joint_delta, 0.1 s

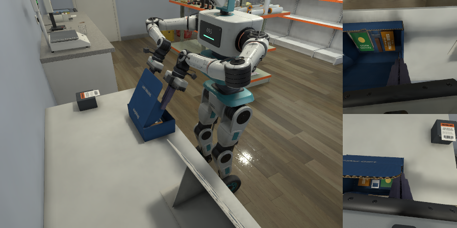R joints 86 33 -96 119 -128 81 92, 493 -90 956, 51 4 -86, -2 -100 -5, 2. L joints 87 41 -97 126 52 -84 98, 473 144 958, 51 4 -86, -15 99 -5, 2. Torso joints 407. Base. Camera 761 954 1522, -31 -75 -58, -92 39 -1

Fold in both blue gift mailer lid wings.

R485501481525441507539498 L489501473526439496544498 T503 B500500500
